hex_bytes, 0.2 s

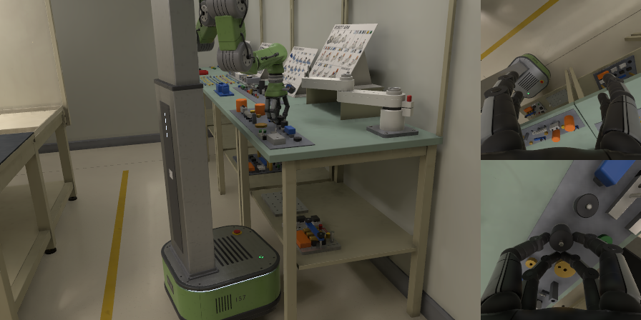R 132 372 1695, 1 100 0, -65 0 -76, 32, tips 19 -23 147, 18 25 146, -18 6 147, -18 -7 147. L -336 207 2146, 0 100 0, 33 0 94, 126, tips 18 74 147, 18 -74 147, -18 -74 147, -18 74 147. Base. Camera 1196, -1 30 95, 100 4 0

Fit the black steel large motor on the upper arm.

800800800800800800E4F8008997BD80072279D80072F7718008D777D800800800800800800000800800800800800800800800800800800800800800800
